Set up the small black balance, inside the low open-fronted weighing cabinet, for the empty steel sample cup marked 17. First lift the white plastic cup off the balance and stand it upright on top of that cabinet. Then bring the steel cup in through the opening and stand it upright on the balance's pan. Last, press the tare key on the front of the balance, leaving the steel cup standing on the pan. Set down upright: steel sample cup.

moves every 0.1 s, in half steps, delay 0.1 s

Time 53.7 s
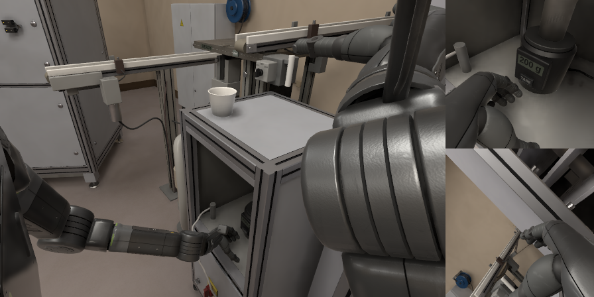C529 R538506327482493598595472515096t515488623i521606624m504606625r487607622l472604602e547586249 L515679390565576499499500400073t515497625i521409625m504409625r488409622l472407607e411616352

Lt504499500i500498500m500499500l501503501
Lt529482500i501489498m500491501r500497500
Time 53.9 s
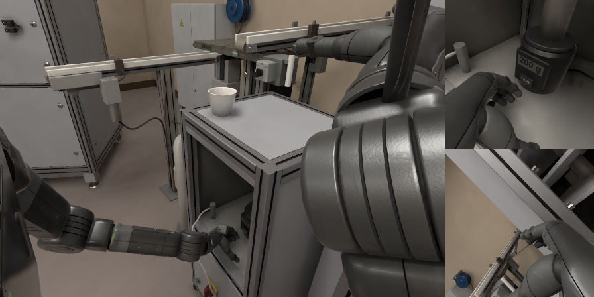C529 R538506327482493598595472515096t515488623i521606624m504606625r487607622l472604602e547586249 L515679390565576499499500400073t515497625i521409625m504409625r488409622l472407607e411615352

Lt552457488i503466487m500473499r499485498l498496499
Lt551433470i504459479m500451486r497464490l493483492
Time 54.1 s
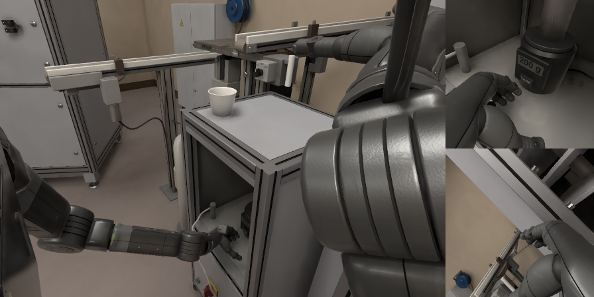C529 R538506327482493598595472515096t515488623i521606624m504606625r487607622l472604602e547586249 L515679390565576499499500400069t545480624i522395622m504398627r487404622l472408608e411615352

Lt521424455i504466479m501456483r496458482l490477486
Lt491439460m501472484r496470483l490475479
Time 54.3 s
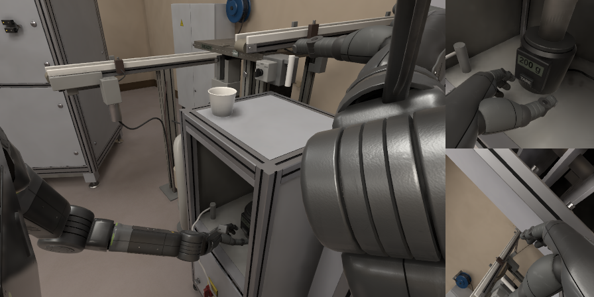C529 R538506327482493598595472515096t515488623i521606624m504606625r487607622l472604602e547586249 L515679390565576499499500400059t574445606i525371610m504370619r486382617l468397603e411615352

Lt482466477i501491491m500489491r498487490l494484485
Lt490489493i501496496m500494494r499493493l498494494
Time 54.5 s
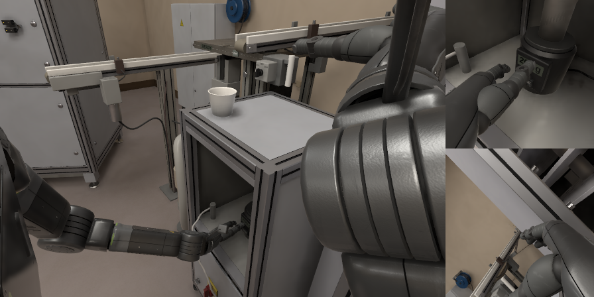C529 R538506327482493598595472515096t515488623i521606624m504606625r487607622l472604602e547586249 L515679390565576499499500400029t563401576i526360601m504353608r483362604l461381590e411615352

Lt494501504i501504504m500516511r500502502l499498497
Lt492509512i502517515m500573517r502541519l502520513
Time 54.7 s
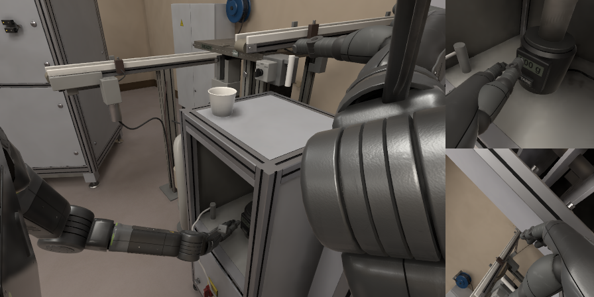C529 R538506327482493598595472515096t515488623i521606624m504606625r487607622l472604602e547586249 L515679390565576499499500400029t560399576i527358599m504351606r483360602l461380589e411615352

Lt485516516i502522517m501605482r506591503l510562512
Lt478518514i502524515m501583445r507594457l516580481
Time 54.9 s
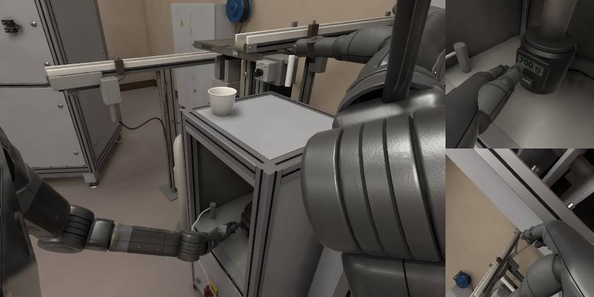C529 R538506327482493598595472515096t515488623i521606624m504606625r487607622l472604602e547586249 L515679390565576499499500400000t552407587i528374613m504425622r486407621l465405603e411615352

Lt482513507m501536446r504556439l513558454
Li500509504l508520456
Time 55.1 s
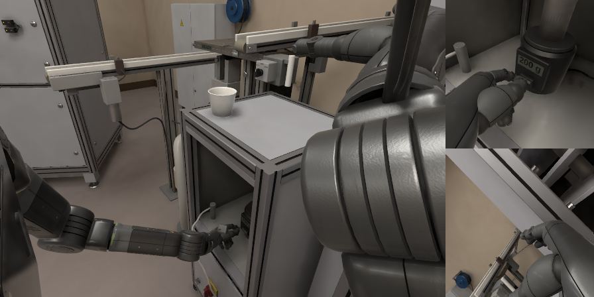C529 R538506327482493598595472515096t515488623i521606624m504606625r487607622l472604602e547586249 L515679390565576499499500400000t537418594i529387620m505460573r490464574l476462576e411615352

Lm500500493l503501480
Lt499503500m500499495r500499496l501499494
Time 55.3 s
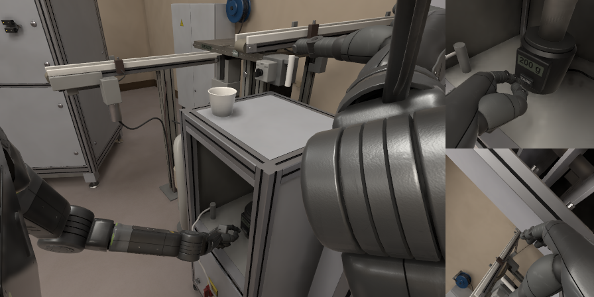C529 R538506327482493598595472515096t515488623i521606624m504606625r487607622l472604602e547586249 L515679390565576499499500400000t534420594i529389621m505461568r490463561l477463558e411615352

L500500500t499502501
L502502500t499502500
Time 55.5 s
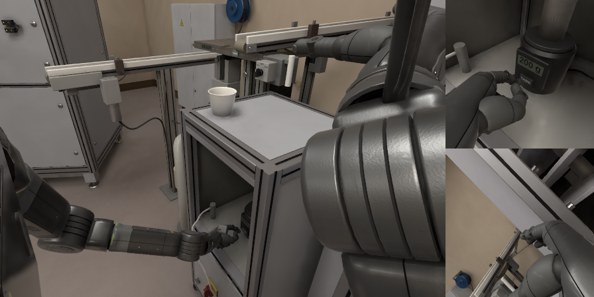C529 R538506327482493598595472515096t515488623i521606624m504606625r487607622l472604602e547586249 L515679390565576499499500400000t534421594i529390621m505460565r490462559l478463555e411615352

L506504503
L506506503
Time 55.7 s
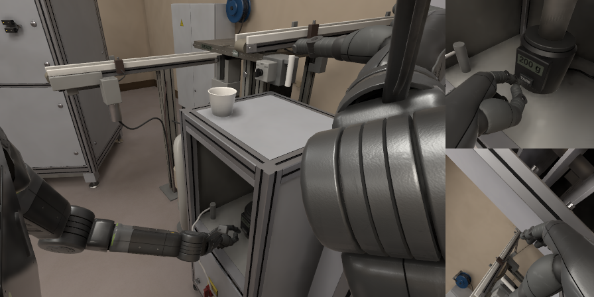C529 R538506327482493598595472515096t515488623i521606624m504606625r487607622l472604602e547586249 L516680391565576499499500400000t533422594i529390621m505460564r490462559l478462555e412616352

L506506503
L504506502
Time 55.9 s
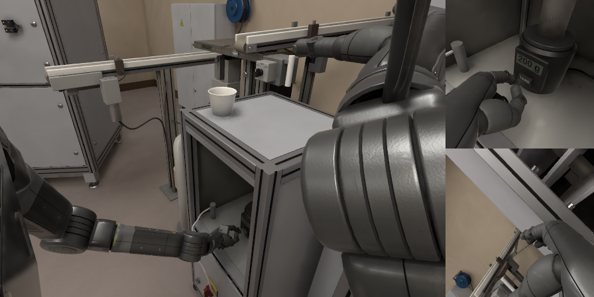C529 R538506327482493598595472515096t515488623i521606624m504606625r487607622l472604602e547586249 L516680391565576499499500400000t533422594i529390621m505460564r490462559l478462555e412616352

L504506504
L506506503
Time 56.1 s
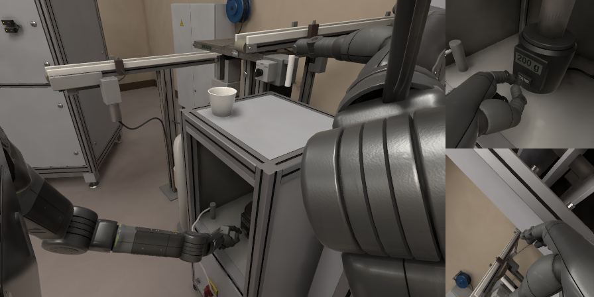C529 R538506327482493598595472515096t515488623i521606624m504606625r487607622l472604602e547586249 L517682391565576499499500400000t533422594i529390621m505460564r490462559l478462555e414616351

L506504503
L506506503
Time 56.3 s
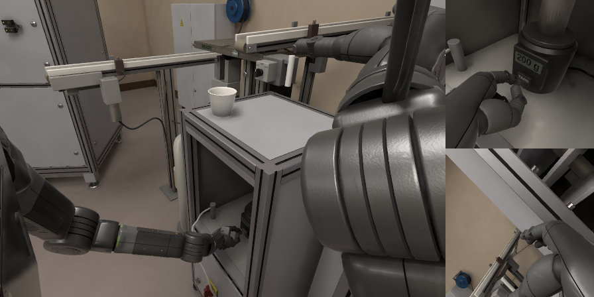C529 R538506327482493598595472515096t515488623i521606624m504606625r487607622l472604602e547586249 L517682392565576499499500400000t533422594i529390621m505460564r490462559l478462555e414616351

L506504503
L506502503
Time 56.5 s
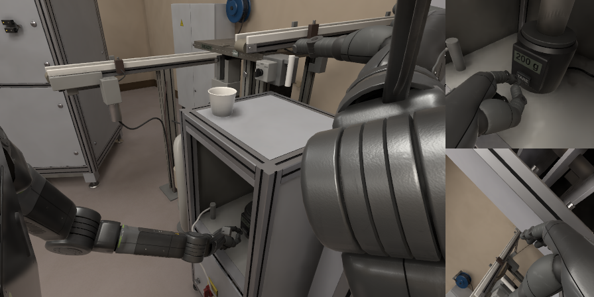C529 R538506327482493598595472515096t515488623i521606624m504606625r487607622l472604602e547586249 L518683392565576499499500400000t533422594i529390621m505460564r490462559l478462555e416616351

L506498505
L506498505
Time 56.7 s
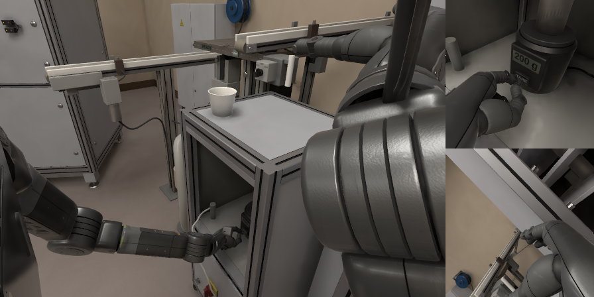C529 R538506327482493598595472515096t515488623i521606624m504606625r487607622l472604602e547586249 L519683393565576499499500400000t533422594i529390621m505460564r490462559l478462555e417616351

L506498505
L508498503
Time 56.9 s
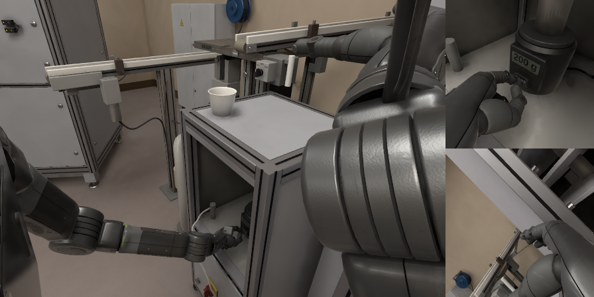C529 R538506327482493598595472515096t515488623i521606624m504606625r487607622l472604602e547586249 L519683393565576499499500400000t533422594i529390621m505460564r490462559l478462555e417616351

L508496503i500501501
L508496503
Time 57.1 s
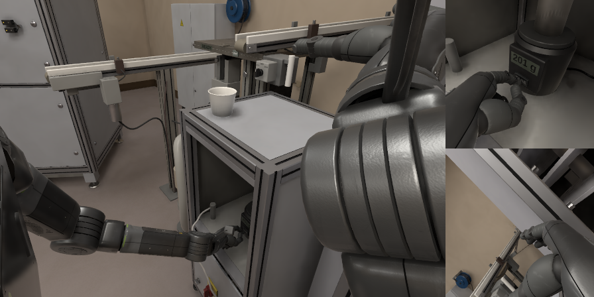C529 R538506327482493598595472515096t515488623i521606624m504606625r487607622l472604602e547586249 L520683394565576499499500400000t533422594i528390621m505460564r490462559l478462555e419616351

Li501500500
L498498498
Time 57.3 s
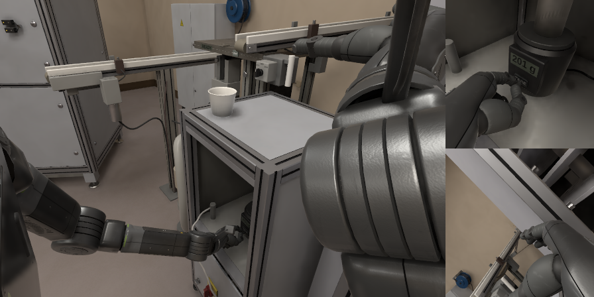C529 R537506327482493598595472515096t515488623i521606624m504606625r487607622l472604602e547586249 L520683394565576500499500400000t533422594i527392622m505460564r490462559l478462555e419616351

Li503498499
hold
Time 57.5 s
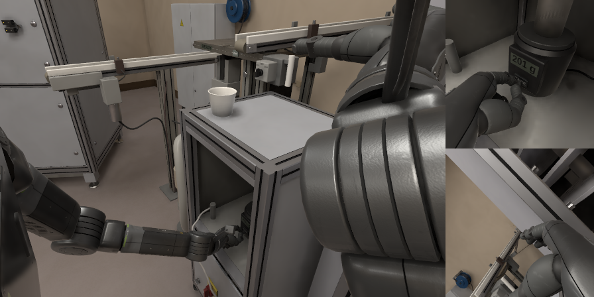C529 R538506327482493598595472515096t515488623i521606624m504606625r487607622l472604602e547586249 L520683394565576499499500400000t533422594i527391622m505460564r490462559l478462555e419616351

hold
Li502498500
L502498498
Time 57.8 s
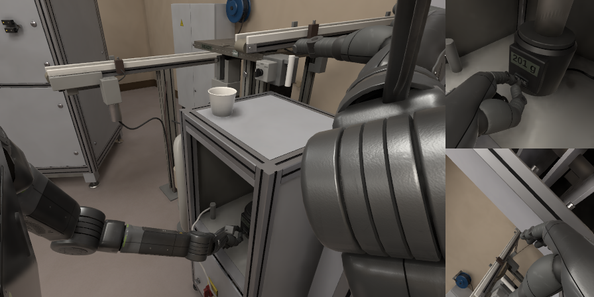C529 R538506327482493598595472515096t515488623i521606624m504606625r487607622l472604602e547586249 L520683394565576499499500400000t533422594i528391622m505460564r490462559l478462555e418616351

L496498496
L487498491i503497499
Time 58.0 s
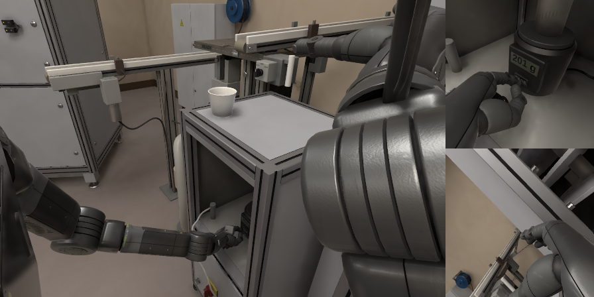C529 R538506327482493598595472515096t515488623i521606624m504606625r487607622l472604602e547586249 L520683393565576499499500400000t533422594i528390622m505460564r490462559l478462555e418616351

L483498490
L489498493i501499499
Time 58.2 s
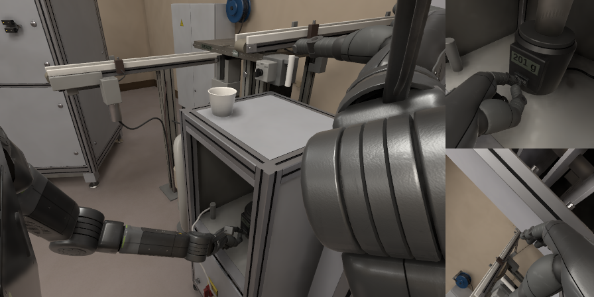C529 R538506327482493598595472515096t515488623i521606624m504606625r487607622l472604602e547586249 L518683392566576499499500400000t533422594i530388621m505460564r490462559l478462555e416616351

Li499500499
Li498501500
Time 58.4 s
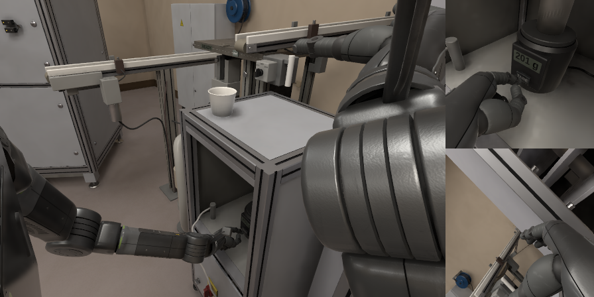C529 R538506327482493598595472515096t515488623i521606624m504606625r487607622l472604602e547586249 L518683392565576499499500400000t533422594i531388621m505460564r490462559l478462555e416616350

L498498500i498502500
hold
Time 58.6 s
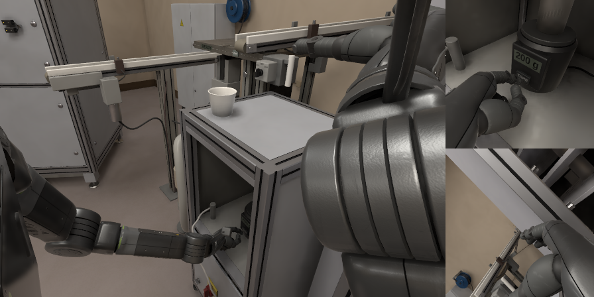C529 R538506327482493598595472515096t515488623i521606624m504606625r487607622l472604602e547586249 L518683392565576499499500400000t533422594i529389621m505460564r490462559l478462555e416616350

hold
L498498500
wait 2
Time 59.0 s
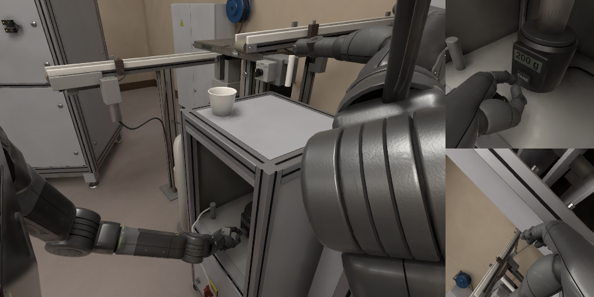C529 R538506327482493598595472515096t515488623i521606624m504606625r487607622l472604602e547586249 L517683392565576499499500400000t533422594i528391621m505460564r490462559l478462555e416616350

L498498500
hold
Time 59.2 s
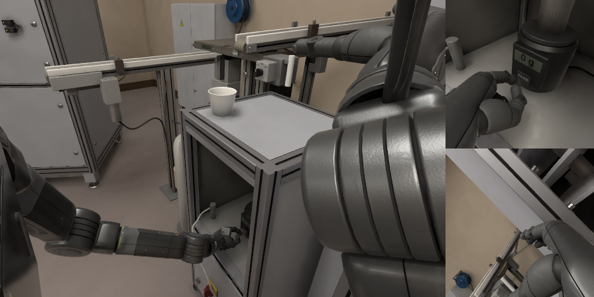C529 R538506327482493598595472515096t515488623i521606624m504606625r487607622l472604602e547586249 L517683392565576499499500400000t533422594i528391621m505460564r490462559l478462555e416616350

hold
L483478494
L461458488500502500500
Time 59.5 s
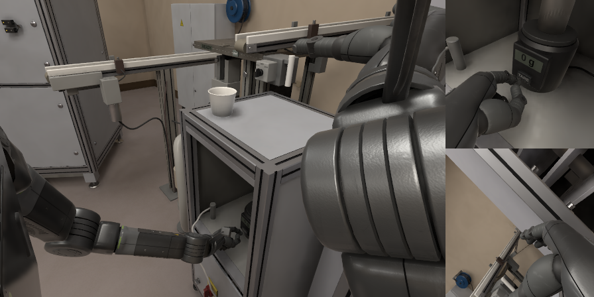C529 R538506327482493598595472515096t515488623i521606624m504606625r487607622l472604602e547587249 L517683392565576499499500400000t533422594i528391621m505460564r490462559l478462555e414616351

L437448483
L422448477502502500500e406480518
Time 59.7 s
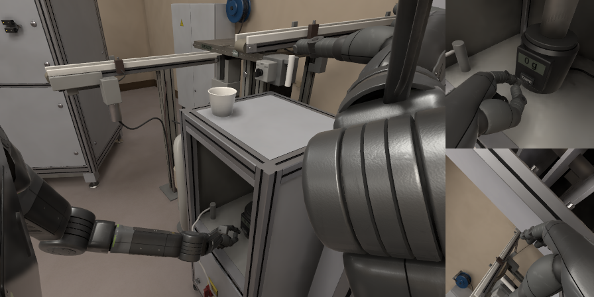C529 R538506327482493598595472515096t515488623i521606624m504606625r487607622l472604602e547586249 L514679391565576499498500400000t533422594i528391621m505460564r490462559l478462555e410616351

L408452474500502500500
L405458472500504500500
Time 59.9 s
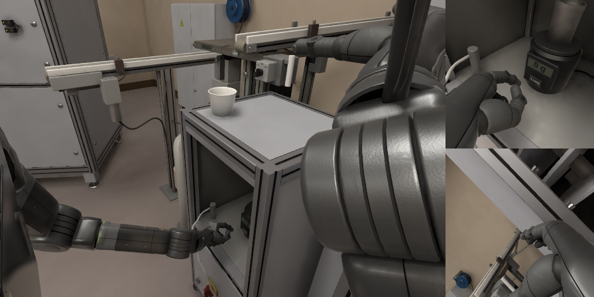C529 R537506327482493598595472515096t515488623i521606624m504606625r487607622l472604602e547586249 L506674389565576499498501400000t533422594i528391621m505460564r490462559l478462555e400614353

L406460474
L414462475500502500500e413462507
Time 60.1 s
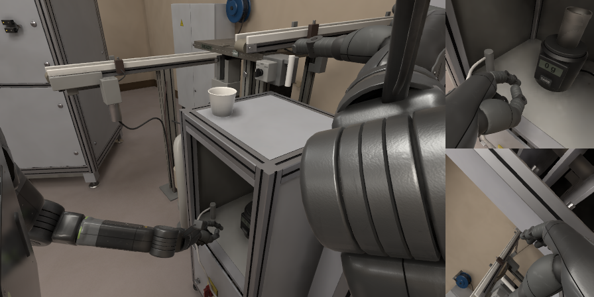C529 R537506327482493598595472515096t515488623i521606624m504606625r487607622l472604602e547587248 L494669385565576498496500400000t533422594i528391621m505460564r490462559l478462555e385609353

L428468478e429462508
L446476482e447468506
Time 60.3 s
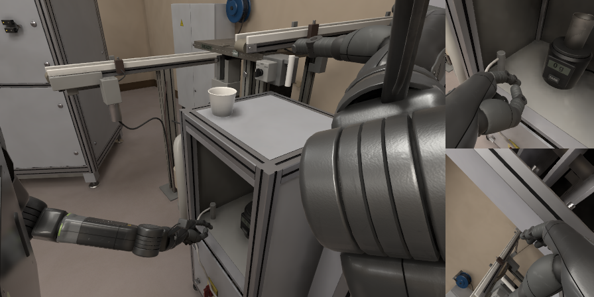C529 R537506327482493598595472515096t515488623i521606624m504606625r487607622l472604602e547587249 L488666383565576498496500400000t533422594i528391621m505460564r490462559l478462555e381607354

L469486491e470480501
L488494497e488492501
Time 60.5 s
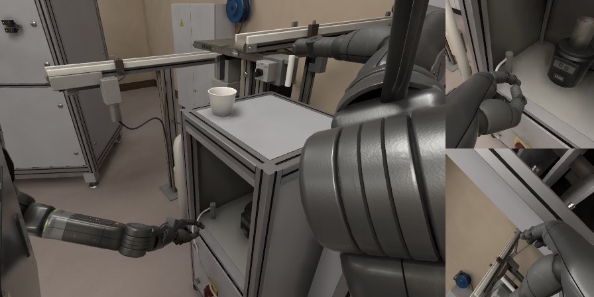C529 R537506327482493598595472515096t515488623i521606624m504606625r487607622l472604602e547586249 L482664381565576498496500400000t533422594i528391621m505460564r490462559l478462555e375604354

Le498498500
hold
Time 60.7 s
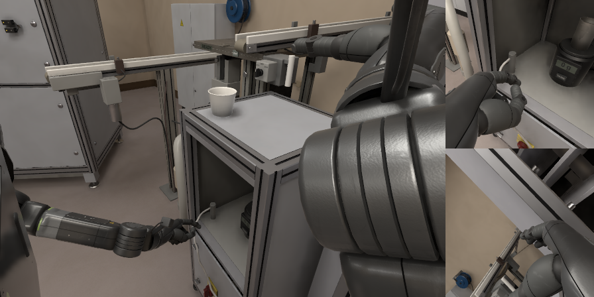C529 R537506327482493598595472515096t515488623i521606624m504606625r487607622l472604602e547586249 L480663381565576498496500400000t533422594i528391621m505460564r490462559l478462555e373603354

hold
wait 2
L502500498
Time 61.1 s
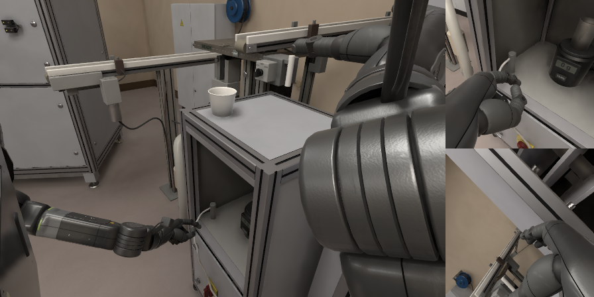C529 R537506327482493598595472515096t515488623i521606624m504606625r487607622l472604602e547587249 L480663381565576498496500400000t533422594i528391621m505460564r490462559l478462555e373603354

hold
hold
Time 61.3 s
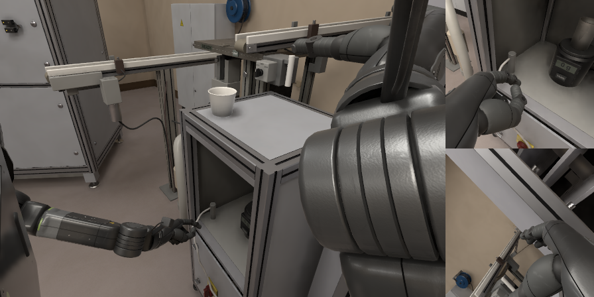C529 R537506327482493598595472515096t515488623i521606624m504606625r487607622l472604602e547587249 L480663381565576498496500400000t533422594i528391621m505460564r490462559l478462555e373603354

hold
Lt500501503i500500501
Lt499515516i498501502m500501512r500501503l500501501
Lt494539529i495503503m500490541r500502526l502504514
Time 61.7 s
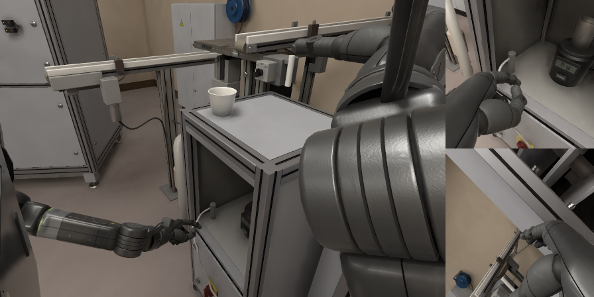C529 R537506327482493598595472515096t515488623i521606624m504606625r487607622l472604602e547586249 L480663381565576498496500400000t533423596i528390621m505460564r490462559l478462555e374603354

Lt486575527i494504502m499459557r498474558l500495539
Lt487566515i495503501m499436545r496439557l496461551
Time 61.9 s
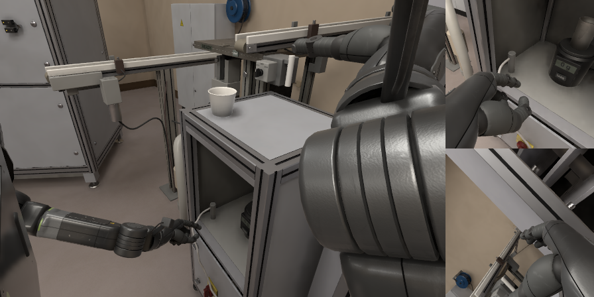C529 R537506327482493598595472515096t515488623i521606624m504606625r487607622l472604602e547586249 L480663381565576498496500400007t530447617i525392623m505459593r490466575l479466564e374603354

Lt489546502m499446520r498436534l492429531
Lt494523496l496443509
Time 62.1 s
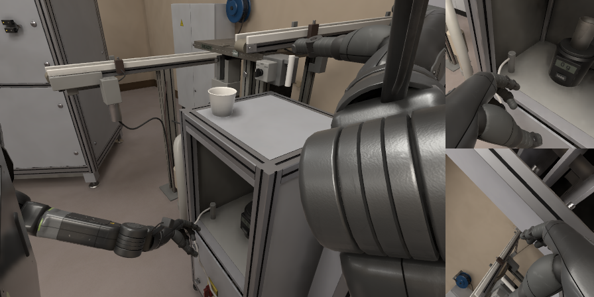C529 R537506327482493598595472515096t515488623i521606624m504606625r487607622l472604602e547586249 L480663381565576498496500400085t519499626i522394624m504404626r487413624l476427610e374603354

Lt496513496m500489499r501485498l496470493
Lt498507498r500491498l500491495
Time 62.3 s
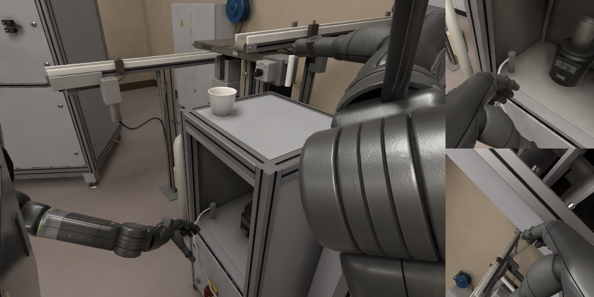C529 R537506327482493598595472515096t515488623i521606624m504606625r487607622l472604602e547586249 L480663381565576498496500400096t516509624i521394624m504396626r488400623l473400605e374603354

Lt499504499
Ll500499500
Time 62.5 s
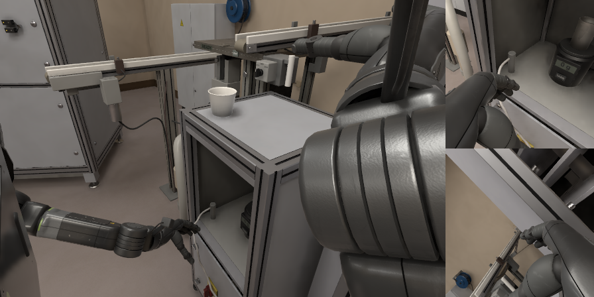C529 R537506327482493598595472515096t515488623i521606624m504606625r487607622l472604602e547586249 L480663381565576498496500400096t515512623i521394624m504394625r488396622l472397603e374603354

Ll500501501
Lr500499500l500501501
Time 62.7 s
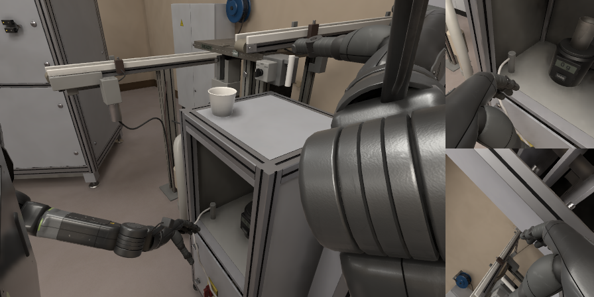C529 R537506327482493598595472515096t515488623i521606624m504606625r487607622l472604602e547586249 L480663381565576498496500400096t515512623i521394624m504394625r488394622l472396602e374603354

Ll500499500
hold
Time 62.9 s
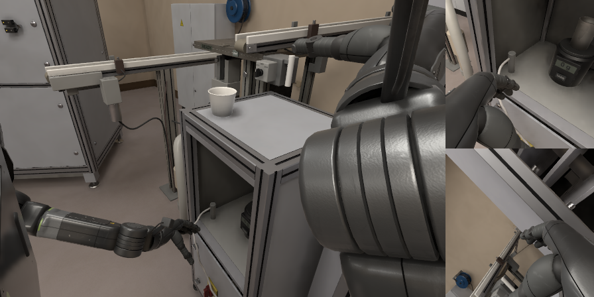C529 R537506327482493598595472515096t515488623i521606624m504606625r487607622l472604602e547586249 L480663381565576498496500400096t515513623i521394624m504394625r488393622l472397603e374603354

hold
hold
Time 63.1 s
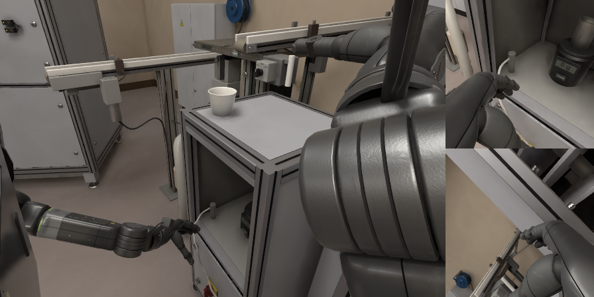C529 R537506327482493598595472515096t515488623i521606624m504606625r487607622l472604602e547586249 L480663381565576498496500400096t515512623i521394624m504394625r488393622l472397603e374603354

hold
hold
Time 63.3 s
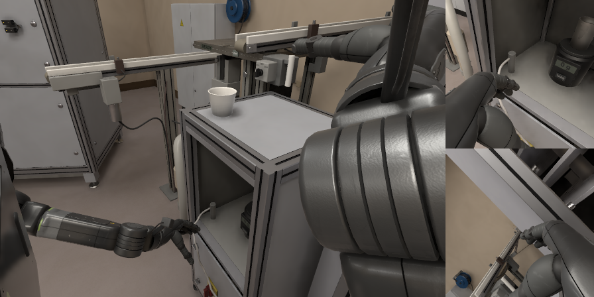C529 R537506327482493598595472515096t515488623i521606624m504606625r487607622l472604602e547586249 L480663381565576498496500400096t515512623i521394624m504394625r488393622l472397603e374603354

hold
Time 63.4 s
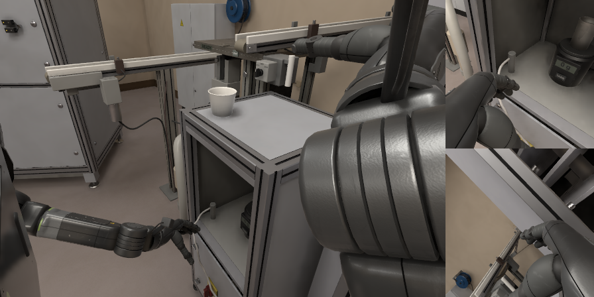C529 R537506327482493598595472515096t515488623i521606624m504606625r487607622l472604602e547586249 L480663381565576498496500400096t515512623i521394624m504394625r488393622l472397603e374603354

hold
hold
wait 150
done
